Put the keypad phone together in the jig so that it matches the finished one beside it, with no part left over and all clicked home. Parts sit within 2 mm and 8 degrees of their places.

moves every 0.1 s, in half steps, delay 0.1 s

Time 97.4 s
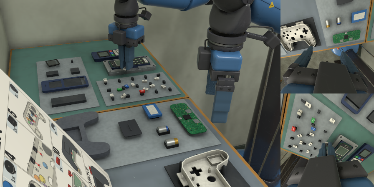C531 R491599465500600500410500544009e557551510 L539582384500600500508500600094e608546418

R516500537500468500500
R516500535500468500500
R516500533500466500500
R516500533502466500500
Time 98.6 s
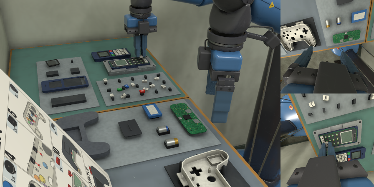C531 R501600488500600500405500470009e575550519 L539582384500600500508500600094e608546418

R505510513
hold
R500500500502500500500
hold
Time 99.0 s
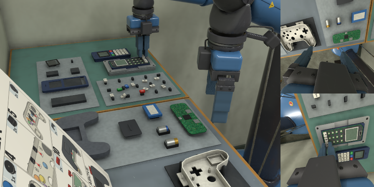C531 R502601490500600500405500469009e576550519 L539582384500600500508500600094e608546418

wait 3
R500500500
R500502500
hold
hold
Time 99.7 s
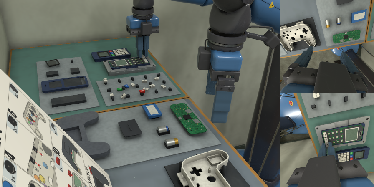C531 R502602490500600500405500469009e576550519 L539582384500600500508500600094e607546419

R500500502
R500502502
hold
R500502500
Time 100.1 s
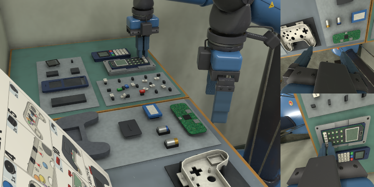C531 R502602490500600500405500469009e576550519 L539582384500600500508500600094e608546418

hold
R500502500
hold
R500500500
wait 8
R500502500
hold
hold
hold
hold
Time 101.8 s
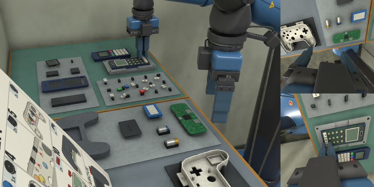C531 R502602490500600500405500469009e576550519 L540582384500600500508500600094e607546419

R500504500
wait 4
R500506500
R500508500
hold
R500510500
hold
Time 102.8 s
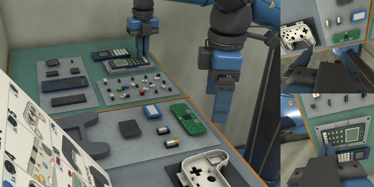C531 R502602490500600500405500469009e576550519 L540582384500600500508500600094e607546419

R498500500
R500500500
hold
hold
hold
